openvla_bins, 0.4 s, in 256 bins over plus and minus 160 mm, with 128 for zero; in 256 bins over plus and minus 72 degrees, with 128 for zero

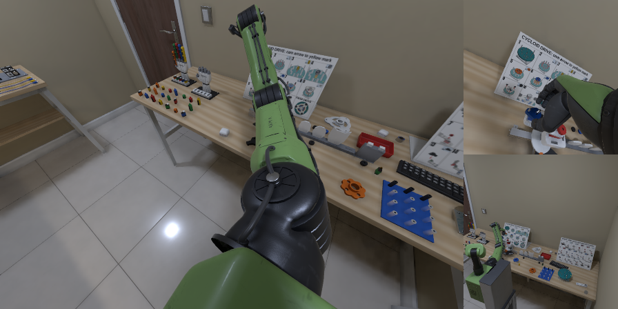R 117 -374 707, -3 61 79, 73 -53 44, 33, tips 15 23 125, 24 71 126, 6 71 126, -10 40 65. Base. Head -58 50. Camera 531, 0 -64 -77

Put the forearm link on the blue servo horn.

128 101 96 137 121 132 89 128 128 128 128 128 128 128 128 128 128 128 128 128 128 128 128 128
